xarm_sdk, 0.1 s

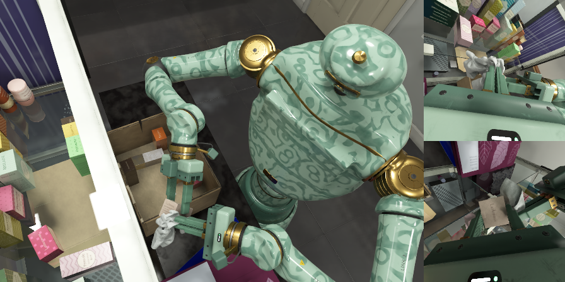R 475 -78 427, 57 58 -58, -16 77 62, 48. L 503 -32 463, 45 -81 -37, -58 -58 57, 3. Base. Camera 634 102 1171, -40 -31 -86, -74 66 11
right.set_servo_cartesian([475.4, -77.6, 427.1, 133.1, 32.1, 162.1])
right.set_gripper_position(374)
left.set_servo_cartesian([503.4, -32.4, 463.3, 123.1, -47.3, 3.5])
left.set_gripper_position(20)
base.move(0.0, 0.0, 0.0)

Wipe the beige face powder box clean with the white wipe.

right.set_servo_cartesian([475.4, -77.7, 427.2, 133.3, 32.3, 162.3])
right.set_gripper_position(298)
left.set_servo_cartesian([503.1, -28.4, 467.5, 123.0, -47.4, 3.6])
left.set_gripper_position(41)
base.move(0.0, 0.1, 0.0)
